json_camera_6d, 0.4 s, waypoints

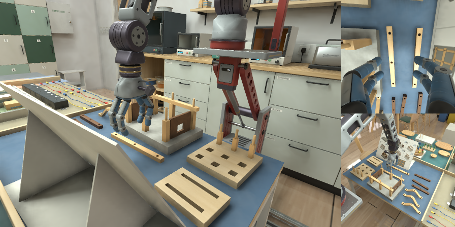R -114 34 603, -2 93 36, -64 27 -72, 69, tips 19 -43 146, 18 43 146, -18 42 146, -18 -42 147. Base. Camera 356, 3 -93 -36
{"arm": {"position": [-0.114, 0.034, 0.603], "rotation": [0.768, 0.251, -0.590, -0.640, 0.266, -0.721], "gripper": 0.069, "thumb": [0.019, -0.043, 0.146], "index": [0.018, 0.043, 0.146], "middle": [-0.018, 0.042, 0.146], "ring": [-0.018, -0.042, 0.147]}, "base": [0.000, 0.000, 0.000]}

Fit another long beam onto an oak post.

{"arm": {"position": [-0.113, 0.114, 0.636], "rotation": [0.768, 0.251, -0.590, -0.640, 0.261, -0.722], "gripper": 0.070, "thumb": [0.019, -0.043, 0.146], "index": [0.018, 0.043, 0.146], "middle": [-0.018, 0.043, 0.146], "ring": [-0.018, -0.043, 0.147]}, "base": [0.000, 0.000, 0.000]}
